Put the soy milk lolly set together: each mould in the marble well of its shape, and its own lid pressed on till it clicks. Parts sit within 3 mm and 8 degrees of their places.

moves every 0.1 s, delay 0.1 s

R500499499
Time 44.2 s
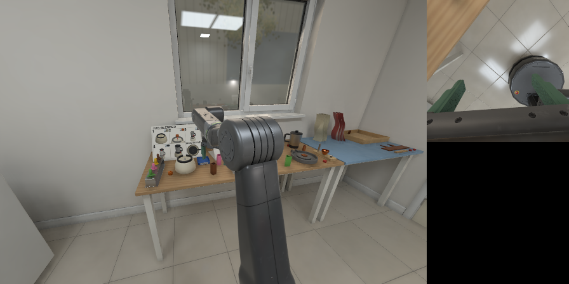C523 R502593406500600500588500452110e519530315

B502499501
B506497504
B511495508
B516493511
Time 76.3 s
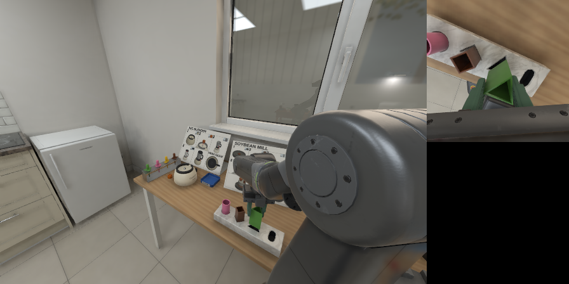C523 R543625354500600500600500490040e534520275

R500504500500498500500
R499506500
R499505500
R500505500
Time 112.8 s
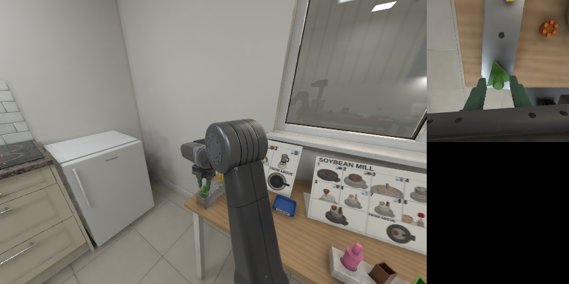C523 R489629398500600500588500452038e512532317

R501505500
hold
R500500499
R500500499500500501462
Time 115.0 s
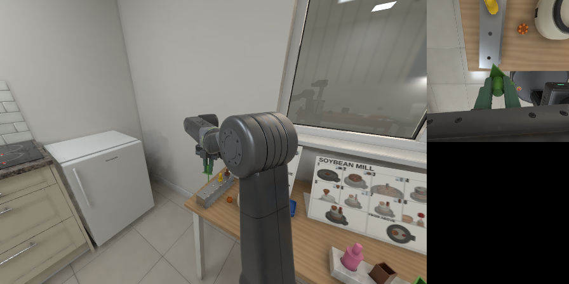C523 R497598393499600500587501450017e520525304

R546499471500503499500
R546500471
R545499471500502500500
R544499471
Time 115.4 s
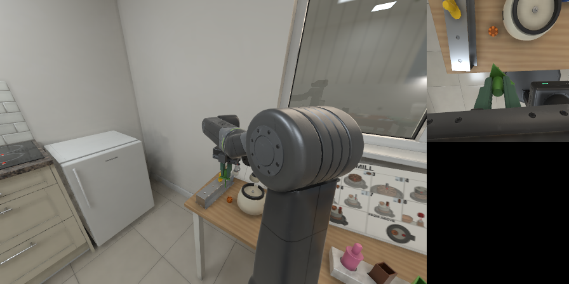C523 R517597381499600500585501447017e529521290

R544500471499502499500
R544500471499503499500
R544499471
R545499471500502500500
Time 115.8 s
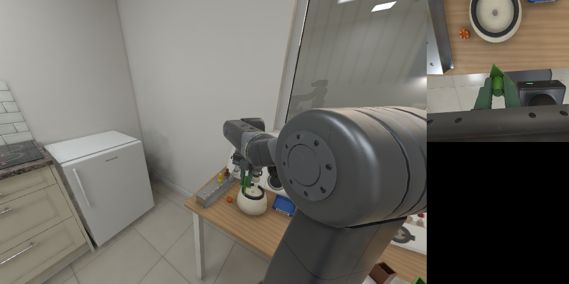C523 R537597368499600500583501444017e534520277

R545499472500502500500
R545499472500502499500
R545500472500502499500
R546500472499502499500
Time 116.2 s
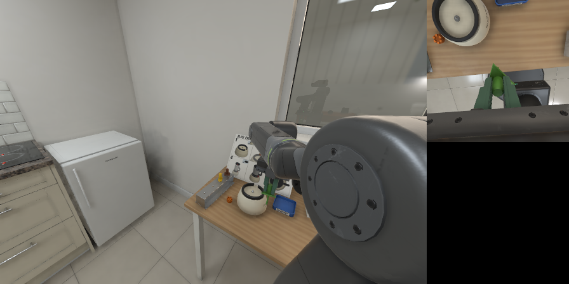C523 R556597355499600501581501442017e534520267

R547500472499502499500
R546500473499502499500
R545500472500502499500
R545500471500502499500
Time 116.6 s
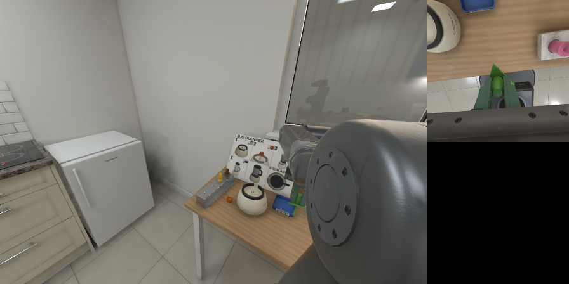C523 R577597343499600500580501439017e531520265

R544499471499503499500
R545499472
R547500472499502499500
R547502472
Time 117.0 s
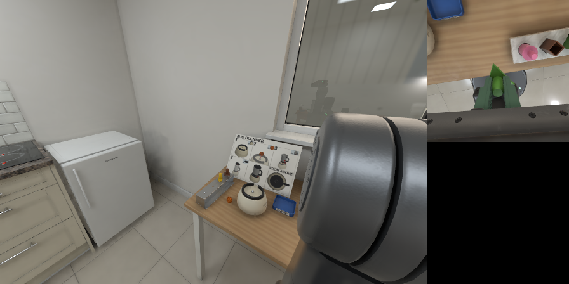C523 R596597330499600501577501437017e531520268

R547502472500502499500
R546501471500503499500
R546500470
R546499471499502500500
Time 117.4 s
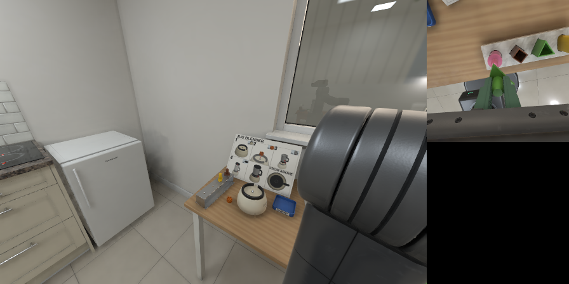C523 R616598317499600501575502434017e537520274

R544500473499502500500
R539506477499502499500
R532512482
R522518488
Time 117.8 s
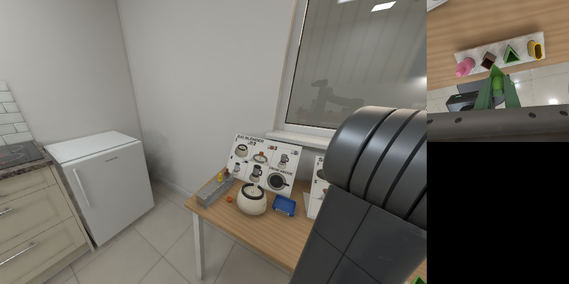C523 R635599305499600501573501432017e549521280

R512520494
R505516497
R501510499
hold
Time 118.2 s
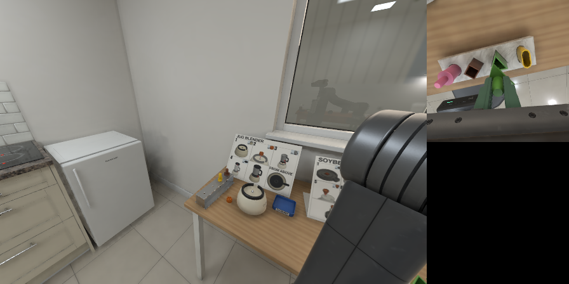C523 R642607301499600500573501432017e555522282

hold
hold
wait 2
R498500501
hold
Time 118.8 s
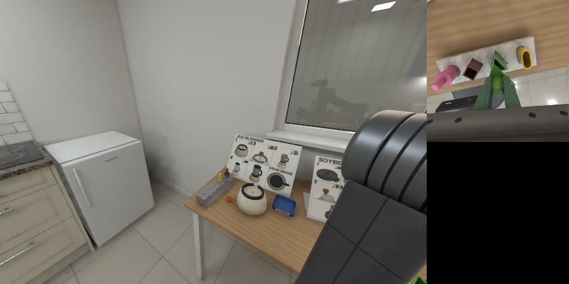C523 R642608301500600500573500432017e556522282

hold
hold
R499504500500501500500
R499510500
R499518499
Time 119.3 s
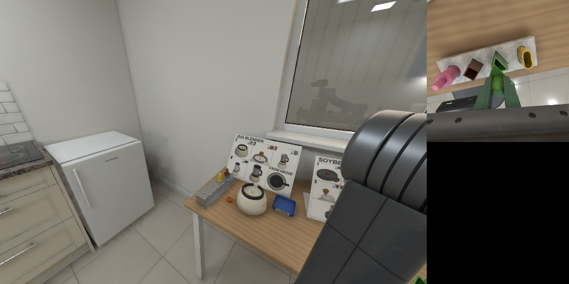C523 R641609302499600500573501431017e556522282

R499524499
R499525500
R499522500
R499516500
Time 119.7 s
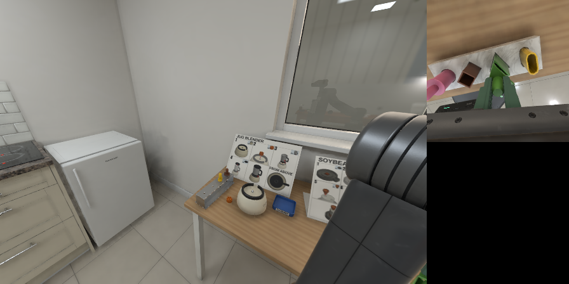C523 R641619301499600500572501431017e559523283

R499511500
R499508500
R499507500
R498506499
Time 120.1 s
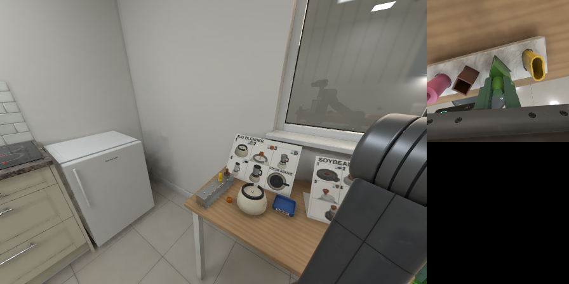C523 R641625301499600500572501431017e561524284

R498505499
hold
R499505500
hold
